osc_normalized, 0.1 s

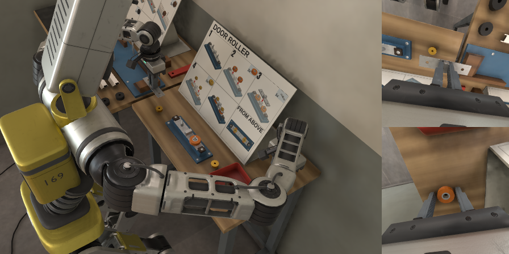R 535 -259 12, 0 0 -100, 2 100 0, 47. L 372 245 97, 0 0 -100, 4 100 0, 11. Base. Camera -83 -646 970, 38 55 -74, 83 -56 1

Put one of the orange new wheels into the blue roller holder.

[0.000, 0.000, 0.000, 0.000, 0.000, 0.000, 0.44, 0.000, 0.000, 0.000, 0.000, 0.000, 0.000, 1.00, 0.000, 0.000, 0.000]
